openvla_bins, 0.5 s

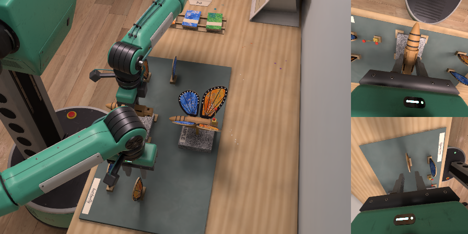R -98 139 987, 3 55 83, -98 -15 13, 30. L -124 -24 1162, 1 60 80, 20 -78 59, 33. Camera 1015, -1 -60 -80

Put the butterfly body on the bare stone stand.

128 128 128 128 128 128 70 128 130 131 128 128 128 1
